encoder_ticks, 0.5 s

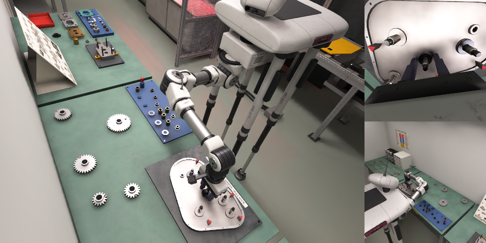R joints -3 104 -95 88 -75 86 -90, 623 409 30, 0 -1 -100, -1 -100 1, 43. Torso joints 575. Base. Camera 1008 650 832, -44 -53 -72, -84 53 13
2018,3237,963,3054,1193,3022,1028,43,575,0,0,2048

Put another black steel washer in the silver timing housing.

2019,3254,981,3047,1210,3043,1023,41,575,0,0,2048
